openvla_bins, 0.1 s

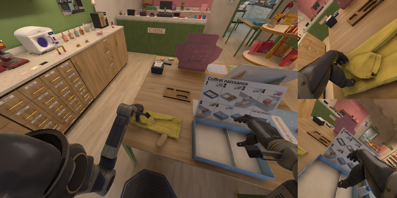R 384 140 422, 9 39 92, 25 -90 36, 86, tips 15 -3 124, 21 98 125, 4 97 125, -12 98 122, -28 98 106. L -65 119 703, 0 67 74, -27 71 -65, 62, tips 15 -8 124, 21 -85 125, 4 -85 125, -13 -86 121, -28 -88 109. Base. Head 14 48. Camera 620, 0 -67 -74

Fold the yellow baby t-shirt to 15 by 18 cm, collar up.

128 128 128 128 128 128 228 128 128 128 128 128 128 128 128 128 128 128 128 128 128 128 128 129 129 128 128 128 166 128 128 128 128 128 128 128 128 128 128 128 128 128 128 128 128 128 128 128 128
